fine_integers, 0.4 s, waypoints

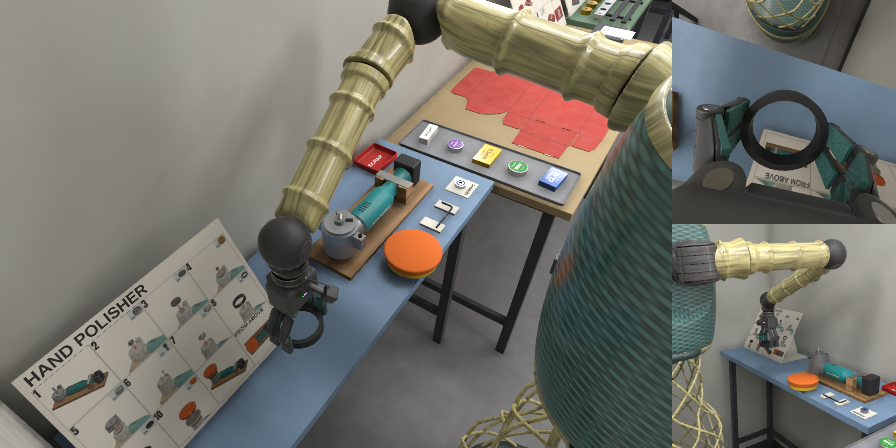R 568 152 117, 0 0 -100, 0 100 0, 91. Base. Camera 162 527 929, 44 -55 -71, -80 -59 -4
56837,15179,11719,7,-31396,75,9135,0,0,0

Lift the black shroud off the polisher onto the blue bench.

54682,21617,5608,-10,-31437,-41,8158,5,0,-7
